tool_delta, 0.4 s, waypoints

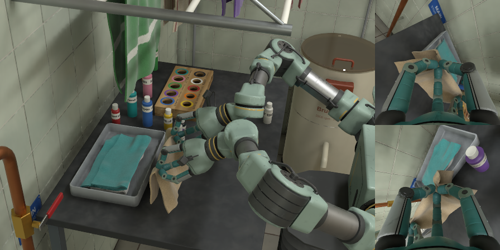R -5 884 1206, -79 58 18, 57 82 -12, 5, tips 0 -13 144, 8 4 142, -9 4 142. L -40 879 1051, -80 57 19, -56 -82 12, 3, tips 0 12 144, 8 -3 142, -8 -3 142. Base. Camera 1027, 2 57 82, 100 -3 0

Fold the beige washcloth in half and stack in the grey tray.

R500500500500500500515t500524484i474486478m527486477 L500500501500500500519t500477485i472514476m528514476
